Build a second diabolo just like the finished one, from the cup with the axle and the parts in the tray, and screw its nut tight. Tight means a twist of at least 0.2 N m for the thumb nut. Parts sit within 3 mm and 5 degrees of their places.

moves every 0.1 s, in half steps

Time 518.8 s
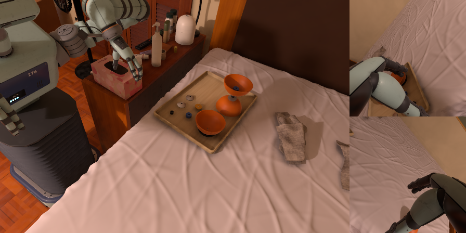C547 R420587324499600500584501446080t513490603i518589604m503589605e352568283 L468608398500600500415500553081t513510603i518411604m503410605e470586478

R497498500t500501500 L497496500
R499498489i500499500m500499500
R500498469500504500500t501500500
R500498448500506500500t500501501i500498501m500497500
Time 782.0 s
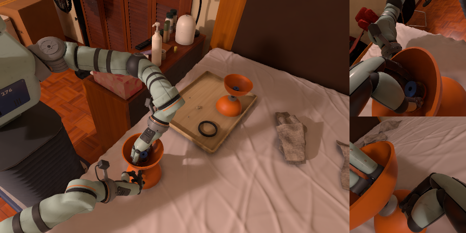C547 R486659332520545587586534462000t518537567i515539604m505537562e388638271 L488644341501600501555499584034t513484604i518437605m503437605e475615421

Ri496524503 L500498503500406500500
Ri496524503 L502500501499402502500
Ri496524503 L502500501497402500500
Ri496524503 L500498500498402499500
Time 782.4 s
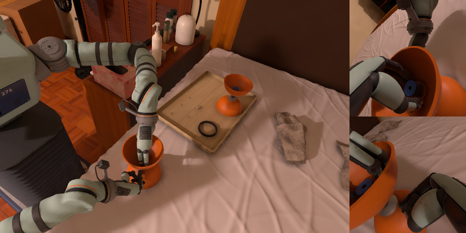C547 R486659332520545587586534462000t518537567i515539604m505537562e388638271 L488644341500600501483499599034t513484604i518437605m503437605e474611434

Ri496524503 L500498500500402500500
L500498500499402502500
L501498498498402499500
L501498498500402497500
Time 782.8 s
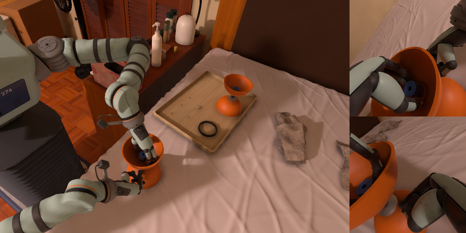C547 R486659332520545587586534462000t518537567i515539604m505537562e388638271 L487644340499600500420499560034t513484604i518437605m503437605e474604431

L501498498501414498500
L503498500501434498500
L502498501501456498500
hold
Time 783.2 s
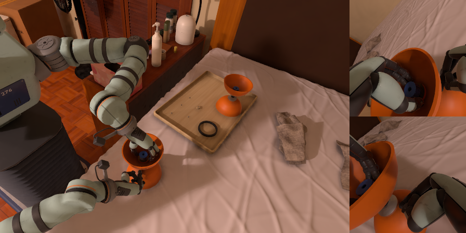C547 R486659332520545587586534462000t518537567i515539604m505537562e388638271 L487644340500600500402500520034t513484604i518437605m503437605e474598420

L502498501
L502498501500500500500
hold
hold
Lt500495500i500504500m500504500
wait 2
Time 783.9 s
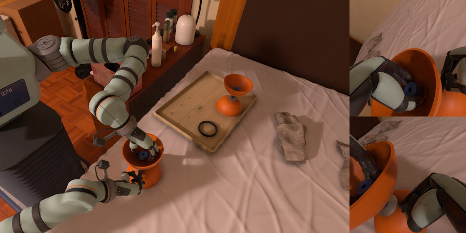C547 R486659332520545587586534462000t518537567i515539604m505537562e388638271 L487644340500600500402500520029t513481604i518440605m503440605e474598419

Ri496523503 Lt500497500i500504500m500504500
Lt500502500i500504500
Ri496523503 Lm500504500
Lt500498500i500499500m500499500
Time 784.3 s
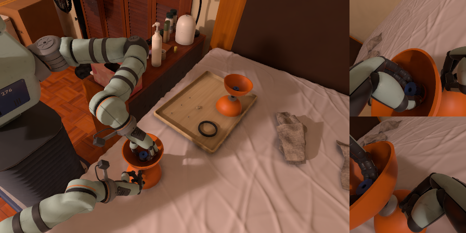C547 R486659332520545587586534462000t518537567i515539604m505537562e388638271 L487644340500600500402500520025t513481604i518444605m503444605e474598419

Lt500492499i500502499m501500500
Lt501488498i500504499m500501500
Ri496523503 Li500505499
Ri496523503 Lt501490497i500505499m500503499
Ri496523503 Lt501490498i500505499
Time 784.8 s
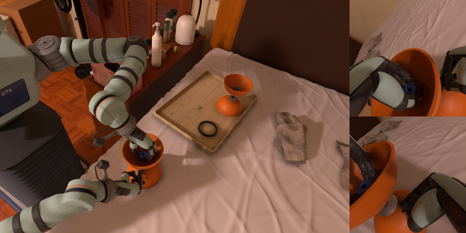C547 R486659332520545587586534462000t518537567i515540604m505537562e388638271 L487644340500600500402500520020t513478604i518445605m503445605e474598419

Ri496523503
Ri496523503 Lm500502500
Ri496523503 Li499505499
Ri496523503
Ri496523503
Ri496523503 L502500501500510500500
Ri496523503 L502502501500526500500
Ri496523503 L502502504500548500500
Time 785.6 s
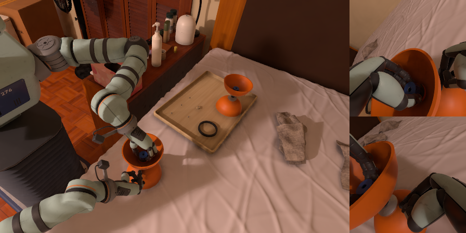C547 R485659332520545587586534462000t518537567i515540604m505537562e388638271 L487644340500600500406500534020t514478604i517445605m503445605e475599421

Ri496523503 L502500504502568501500
Ri496523503 L502502501500580503500
Ri496523503 L502502501499584502500
Ri496523503 L502502501497586500500t498490497
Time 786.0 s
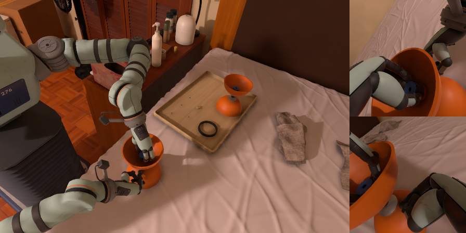C547 R485659332520545587586534462000t518537567i515540604m505537562e388638271 L487644340500600501436499577019t514477604i517445605m503445605e474605432

Ri496523503 L502502501499586502500
Ri496523503 L502502501499584502500
Ri496523503 L502502501499584502500
Ri496523503 L502502501499584502500
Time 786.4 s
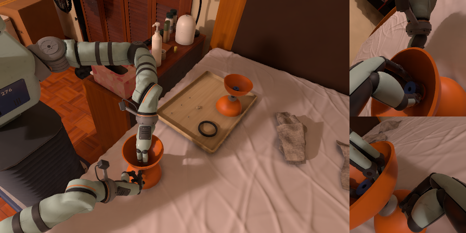C547 R486659332520545587586534462000t518537567i515540604m505537562e388638271 L487644341500600501503499600019t514477604i517445605m503445605e474611434

Ri496523503 L503502503499584502500
Ri496523503 L502502501500586500500
Ri496523503 L502502501500586500500
Ri496523503 L502500501499574502500t498492498i500507498
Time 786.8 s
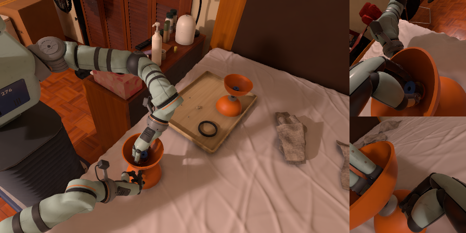C547 R486659332520545587586534462000t518537567i515540604m505537562e388638271 L488644341500600500562500578019t514476604i517444605m503445605e475615423

Ri496523503 L501500498500558500500
Ri496523503 L500500500500538500500
Ri496523503 L502500501500516500500
Ri496523503
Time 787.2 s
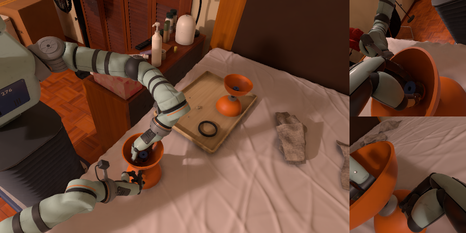C547 R486659332520545587586534462000t518537567i515540604m505537562e388638271 L488644341500600499578501562019t513477604i518445605m503445605e475615416

Ri496523503
hold
Lt499496499i500503499m500501499
Lt500499500i500501500m500501500
L500498500t500501500i500499500m500499500
Lt500502500i500498500m500498500
Lt500502500i500498500m500497500
L502500501t500503500i500497500m500496500
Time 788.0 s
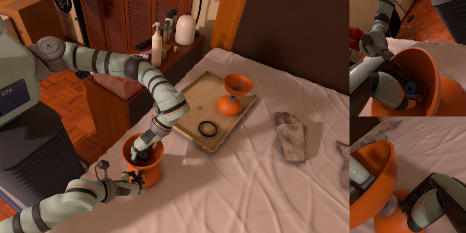C547 R486659332520545587586534462000t518537567i515540604m505537562e388638271 L488644341500600499578500562024t513479604i518442605m503442605e475615416

Lt499505500i500495500m500494500
hold
hold
hold
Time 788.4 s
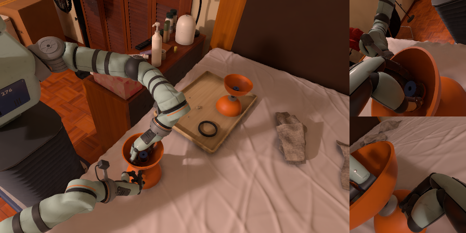C547 R486659332520545587586534462000t518537567i515540604m505537562e388638271 L488644341500600499578500562033t513484604i518438605m503437605e475615416

L502498501500490500500
L502500501500470500500
L502500501500444500500
L502498501500420500500
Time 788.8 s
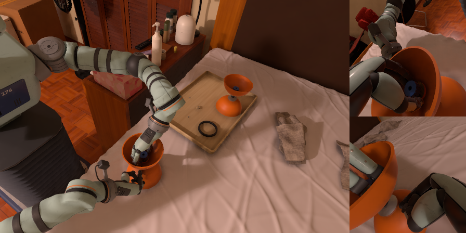C547 R486659332520545587586534462000t518537567i515540604m505537562e388638271 L488644341501600500555499584034t513484604i518438605m503437605e475615421

L500498500500406500500
L500500500500402500500
L502500501499402502500
L500498500497402500500
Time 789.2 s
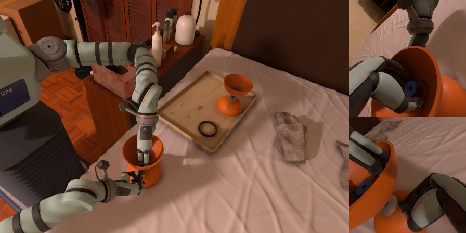C547 R486659332520545587586534462000t518537567i515540604m505537562e388638271 L488645341500600501492499600034t513484604i518438605m503437605e474610434

L500498500498402499500
L501498498500402500500
L503498500500402500500
L503498500498402499500
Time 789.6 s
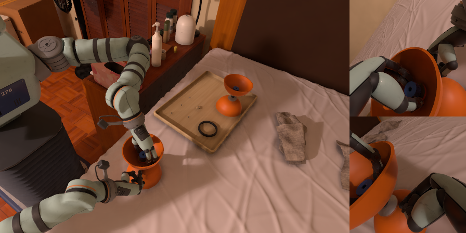C547 R486659332520545587586534462000t518537567i515540604m505537562e388638271 L487645340499600500420499560034t513484604i518438605m503437605e474603430

L502498501500414497500
L502498501501434498500
L502498501503458500500
L502498501503482500500
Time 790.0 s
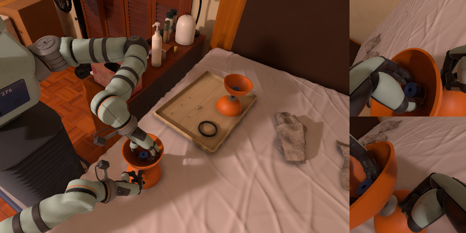C547 R486659332520545587586534462000t518537567i515540604m505537562e388638271 L488644340500600500402500522034t513484604i518438605m503437605e474598420

hold
hold
L499500502500500500500t500497500i500502500m500502500
Lt500495500i500504500m500504500
Lm500504500
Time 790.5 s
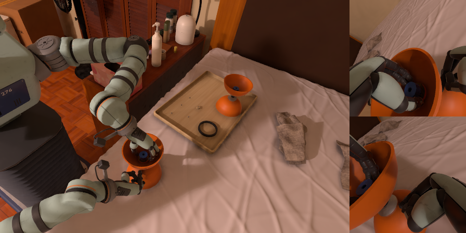C547 R486659332520545587586534462000t518537567i515540604m505537562e388638271 L487644340500600500402500520031t513482604i518439605m503439605e474598419

L502498501t500496500i500504500m500504500
Ri496522503 Lt500501500i500504500m500504500
Li500504500m500504500
Lt500497500i500501500m500499500
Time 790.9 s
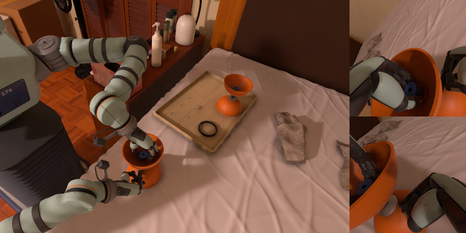C547 R486659332520545587586534462000t518537567i515540604m505537562e388638271 L487644340500600500402500520024t513481604i518445605m503444605e474598419

Lt501491498i499503499m500501499
Lt501487497i499505498m500502499
hold
hold
Lt501490498
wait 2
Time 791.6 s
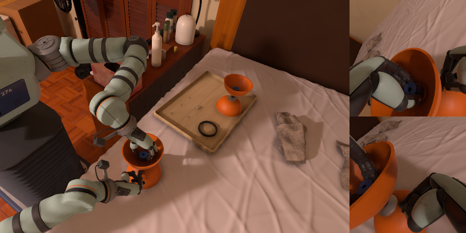C547 R486659332520545587586534462000t518537567i514540604m505537562e388638271 L487644340500600500402500520020t513478604i517445604m503445604e474598419

L502500501500518500500
L502500501500538500500
L503502503500560500500
L503502503500576500500i500505499
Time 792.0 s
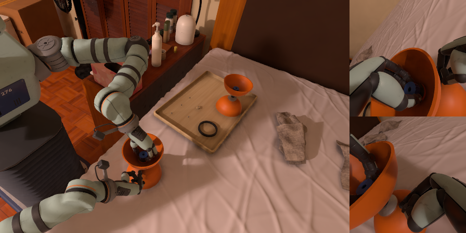C547 R486659332520545587586534462000t518537567i514540605m505537562e388638271 L487644340500600501408500539020t513478604i517445604m503445604e475601425

L503500503499582502500t499491498
L503500503499586502500
L503500503498586499500
L502500501497584500500
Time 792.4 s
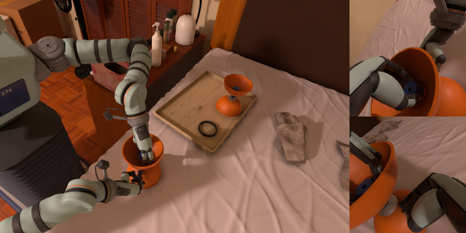C547 R486659332520545587586534462000t518537567i514540604m505537562e388638271 L487644341501600501456499590020t514478604i517445605m503445604e474607434

L503500503499584502500
L504500501500584500500
L503500500500586500500
L503502500499586502500
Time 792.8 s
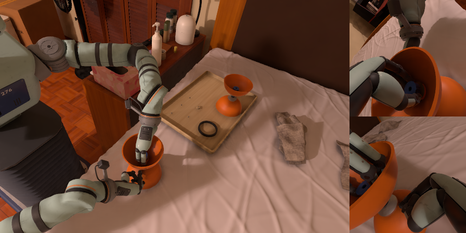C547 R486659332520545587586534462000t518537567i514540605m505537562e388638271 L488644341501600501519499598020t514477604i517445605m503445604e474612431

L504502501499584502500
L502500501500582500500
L502500501500568500500
L502502501500548500500t497492498m500502500
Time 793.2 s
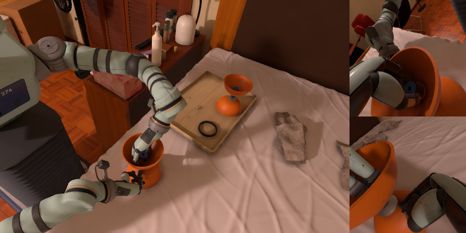C547 R486659332520545587586534462000t518537567i515540604m505537562e388638271 L488644341500600500567500574020t514477604i518444605m503445604e475615419

L502500501500526500500
hold
hold
Lt498494499i500505499
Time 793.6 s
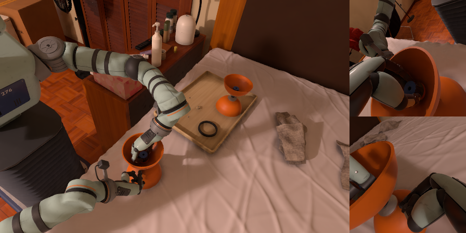C547 R486659332520545587586534462000t518537567i514540604m505537562e388638271 L488644341500600500578500562020t513477604i518444605m503445605e475614416

Lt500498500i500502500m500501500
Lt500501500i500499500m500499500
Lt500501500i500499500m500498500
Lt500502500i500498500m500497500
Lt500502500i500497500m500497500
Lt500505500i500495500m500495500
Li500495500m500495500
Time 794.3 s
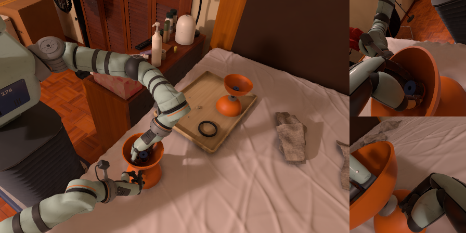C547 R486659332520545587586534462000t518537567i515540604m505537562e388638271 L489645341500600500578500562027t513480604i518440605m503441605e475614415

Lt499504500i500497500
hold
L502498501500496500500
L502498501500480500500
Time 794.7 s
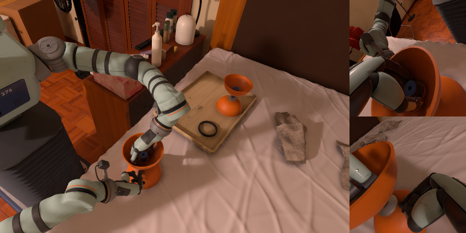C547 R486659332520545587586534462000t518537567i515540604m505537562e388638271 L489644341500600500576500565034t513484604i518437605m503437605e475614416

L500500503500458500500
L500500503500432500500
L502498501500412500500
L500498500500404500500
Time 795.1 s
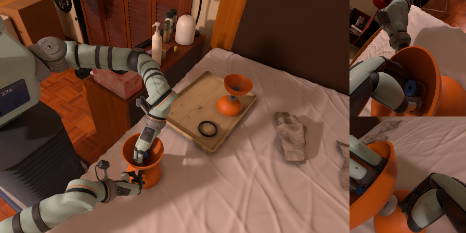C547 R486659332520545587586534462000t518537567i514540604m505537562e388638271 L488645341501600501530499596034t513484604i518437605m503437605e475614427

L500500500497402500500
L500500500497402500500
L500500500500402500500
L501498498500402500500
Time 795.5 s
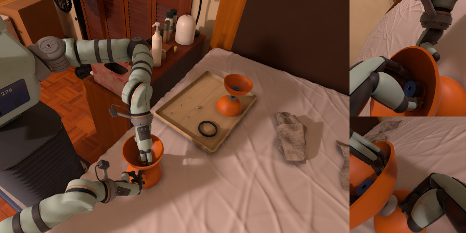C547 R486659332520545587586534462000t518537567i514540604m505537562e388638271 L488645341500600501465499593034t513484604i518437605m503437605e474607435

L503498500498402499500
L502498501498402499500
L502498501500406500500
L503498500501424498500
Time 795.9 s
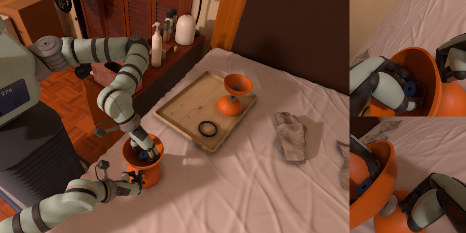C547 R486659332520545587586534462000t518537567i514540604m505537562e388638271 L487645340499600499408499539034t513484604i518437605m503437605e474601426

L503498500503444497500
L502498501501470498500
hold
L500498503
hold
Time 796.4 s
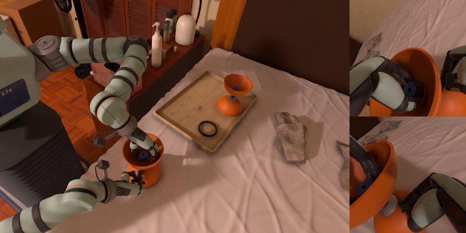C547 R486659332520545587586534462000t518537567i514540604m505537562e388638271 L487645340500600500402500520034t513484604i518437605m503437605e474597420

Lt500496500i500502500m500502500
Lt500494500i500504500m500504500
Li500504500m500504500
Lt500495500i500504500m500504500
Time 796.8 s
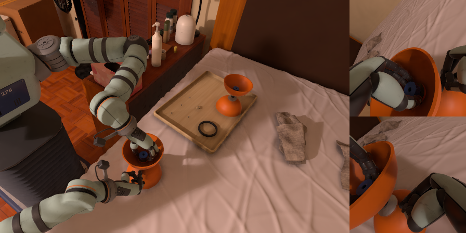C547 R486659332520545587586534462000t518537567i514540604m505537562e388638271 L487645340500600500402500521027t513480605i518441605m503440605e474597420

Lt500501500i500504500m500504500
Ri497522503 Lt500499500i499500500m500499500
Lt500495499i500501500m501500500
Lt501490498i500503499m500501500
Lt501488497i500505498m500502499
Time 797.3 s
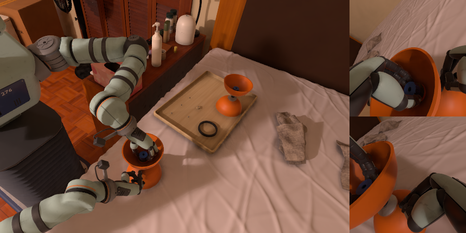C547 R486659332520545587586534462000t518537567i515540605m505537562e388638271 L487645340500600500402500521023t512479605i518444605m504442605e474597420

Ri496522503 Lt501488497i500506498m500503499
Ri496522503 Li500505499
Ri496522503 Lm500502500
Ri496522503
Ri496522503
Ri496522503
Ri496522503 L504498501500502500500
Ri496522503 L503500503500516500500
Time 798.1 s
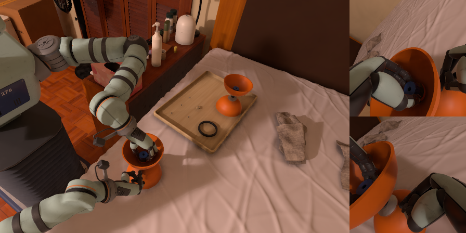C547 R486659332520545587586534462000t518537567i514540605m505537562e388638271 L487645340500600500402500521020t512478604i518445605m503445604e474598420

Ri496522503 L503500503500536500500
Ri496522503 L503502503502558501500
Ri496522503 L503502503500576500500
Ri496522503 L503502503499584502500e496524551
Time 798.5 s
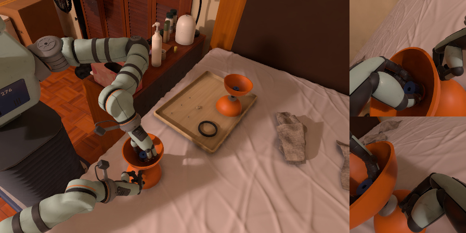C547 R486659332520545587586534462000t518537567i514540605m505537562e388638271 L487645340500600501419500559020t513477604i518445605m503445604e474603429

Re502512510 L503500503499586502500
L503500503498586499500
L504500501498584499500
L504500501499584502500
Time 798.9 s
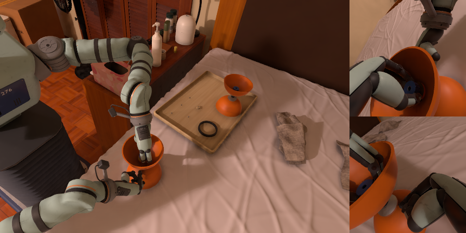C547 R486659332520545587586534462000t518537567i514540605m505537562e388639272 L487645341501600501464499593019t514477604i518445605m503445604e474607435

L502500501499584502500
L503500500499584502500t498490498
L503500500499586502500
L502500501500586500500
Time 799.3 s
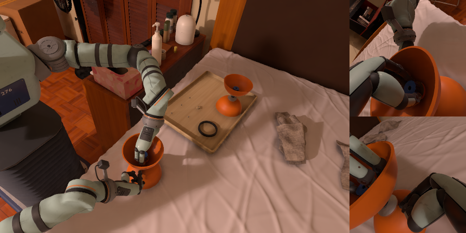C547 R486659332520545587586534462000t518537567i514540605m505537562e388639272 L488645341500600500535500594019t514477604i518444605m503445605e475612429

L502500501500582500500
L503500500500566500500
L503500500500548500500t497492498m501502499
L500500500500526500500
